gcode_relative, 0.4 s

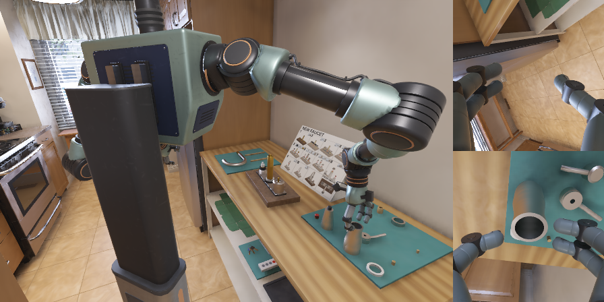R 273 -558 980, -9 -15 -98, 86 -51 0, 52, tips 0 -35 132, 12 34 134, -12 34 133. L 458 327 1035, 69 13 -72, -71 -8 -70, 60, tips 0 39 145, 12 -38 147, -12 -38 146. Base. Camera -434 -426 1498, 84 40 -37, 42 -91 -5

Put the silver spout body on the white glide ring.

T1 G91 G1 X1.4 Y1.3 Z-8.2 A0.1 B-0.4 C0.5 S52.5
